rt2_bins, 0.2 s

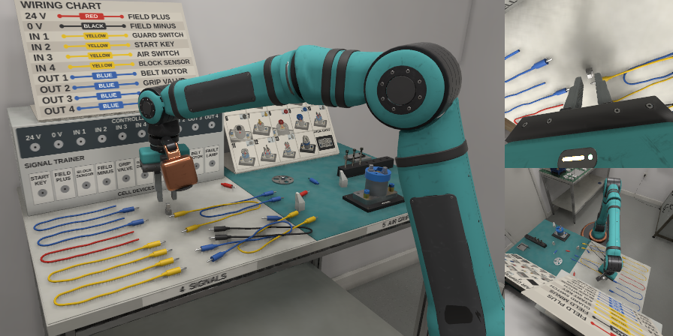R 583 526 51, 0 0 -100, 20 -98 0, 23. Base. Camera -397 497 485, 92 -17 -35, -17 -98 2

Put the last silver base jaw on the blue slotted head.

0 128 128 122 128 128 123 202 128 128 128
